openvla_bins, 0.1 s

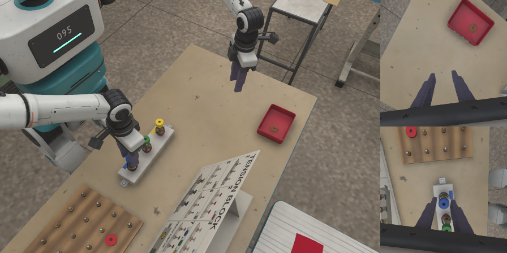R -184 95 926, -3 56 83, -70 -60 38, 37. L 161 -153 1062, -3 56 83, 21 81 -54, 44. Base. Camera 915, 3 -56 -83

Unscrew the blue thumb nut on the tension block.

128 128 128 128 128 127 29 128 128 128 128 128 128 87 128 128 128
